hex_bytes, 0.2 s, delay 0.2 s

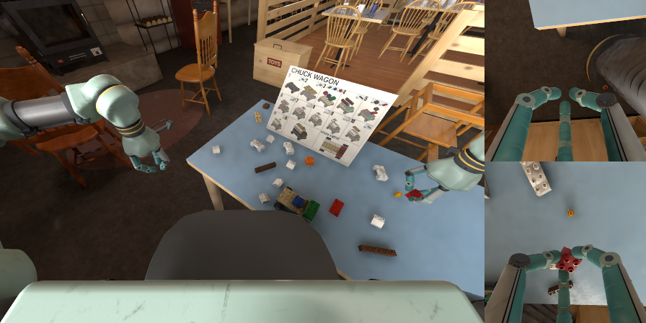R 541 458 236, -1 100 1, 40 1 -92, 25, tips 0 -16 143, 20 8 145, -22 10 145. L -280 427 320, 0 100 0, 97 0 -23, 16, tips 0 16 146, 14 -8 146, -13 -8 147. Base. Head 0 52. Camera 1288, 0 79 62, 100 0 0

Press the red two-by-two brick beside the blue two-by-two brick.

7FB79180C7F67FD7D6ED9800800800800800800800800800800800800800800800E3480080080080080080080080080080B81A7C7800800
